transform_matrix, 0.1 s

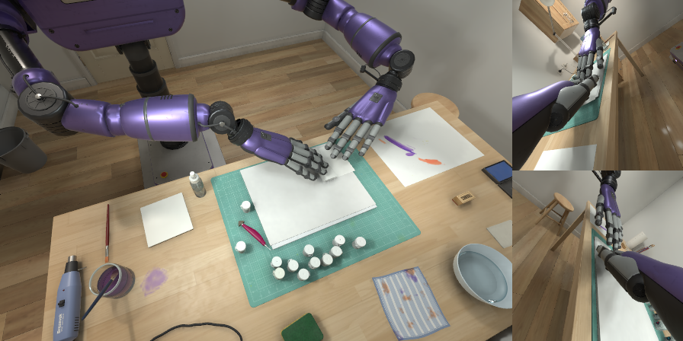R 749 406 721, 24 7 -97, 33 93 15, 52, tips 97 182 130, 48 251 169, 9 268 179, -31 254 171, -69 210 155. L 714 766 729, 20 -15 -97, -40 89 -22, 51, tips 98 -182 130, 47 -251 169, 8 -269 178, -31 -253 171, -69 -214 149. Camera 1175 149 1507, -50 19 -84, 35 93 1
right matrix: -0.913 0.330 0.240 0.749 0.355 0.932 0.070 0.406 -0.201 0.149 -0.968 0.721; gripper: 0.052; thumb: 0.097 0.182 0.130; index: 0.048 0.251 0.169; middle: 0.009 0.268 0.179; ring: -0.031 0.254 0.171; little: -0.069 0.210 0.155
left matrix: -0.893 -0.404 0.198 0.714 -0.435 0.888 -0.150 0.766 -0.116 -0.220 -0.969 0.729; gripper: 0.051; thumb: 0.098 -0.182 0.130; index: 0.047 -0.251 0.169; middle: 0.008 -0.269 0.178; ring: -0.031 -0.253 0.171; little: -0.069 -0.214 0.149

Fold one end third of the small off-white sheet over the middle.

right matrix: -0.913 0.331 0.241 0.749 0.355 0.933 0.064 0.405 -0.203 0.144 -0.969 0.713; gripper: 0.050; index: 0.048 0.250 0.170; middle: 0.008 0.267 0.179; little: -0.070 0.215 0.149
left matrix: -0.894 -0.404 0.192 0.711 -0.434 0.889 -0.149 0.767 -0.110 -0.217 -0.970 0.730; gripper: 0.052; thumb: 0.097 -0.182 0.130
